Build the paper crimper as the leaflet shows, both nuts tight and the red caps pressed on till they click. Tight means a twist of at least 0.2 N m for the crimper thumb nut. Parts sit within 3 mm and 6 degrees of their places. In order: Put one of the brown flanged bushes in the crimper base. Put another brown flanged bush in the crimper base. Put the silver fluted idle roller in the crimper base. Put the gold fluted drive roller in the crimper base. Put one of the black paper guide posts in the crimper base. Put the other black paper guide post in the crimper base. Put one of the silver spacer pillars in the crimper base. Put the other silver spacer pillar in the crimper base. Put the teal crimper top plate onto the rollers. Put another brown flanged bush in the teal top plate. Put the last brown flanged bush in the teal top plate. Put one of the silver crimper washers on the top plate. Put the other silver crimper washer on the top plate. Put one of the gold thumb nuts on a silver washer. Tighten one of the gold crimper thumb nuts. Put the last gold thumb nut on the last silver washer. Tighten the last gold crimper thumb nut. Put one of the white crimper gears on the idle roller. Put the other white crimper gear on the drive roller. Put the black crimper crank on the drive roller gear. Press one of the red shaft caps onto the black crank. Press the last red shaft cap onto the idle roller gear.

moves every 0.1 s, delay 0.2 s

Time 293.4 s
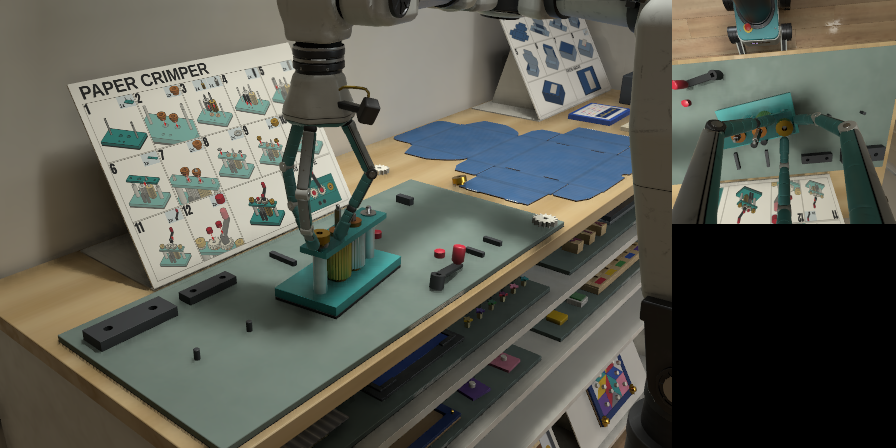C524 R493595459500600498409499458034t500477699i520512700m480512699e559527523

R501499498
hold
R500499499500499500500
hold
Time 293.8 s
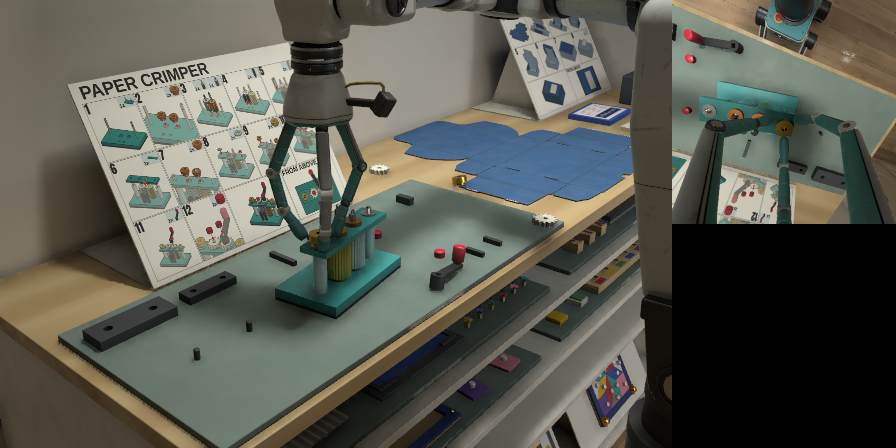C524 R493595459500600498422499437034t500477699i520512700m480512699e559526523

hold
hold
R500499499500501500500t500505500i495497500m504498500
R500499499500504500500
R500499499500512500500t500505500i495497500m504497500
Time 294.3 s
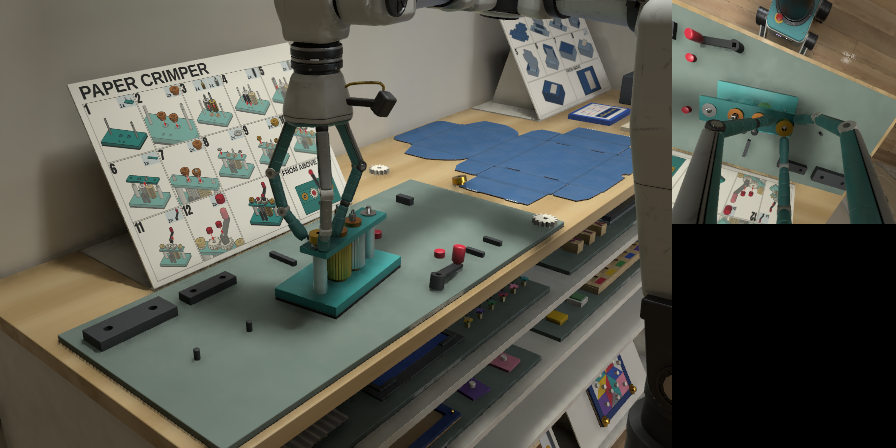C524 R493595459500600498422499437034t500477699i520512700m480512699e559526523

R500499498500520500500t500505500i495497500m504497500
R500499499501527500500t500505500i499500499m504497500
R500499499501530500500t500501500i497499499m501499500
R500500498500531500500t500508497i486494495m510494496
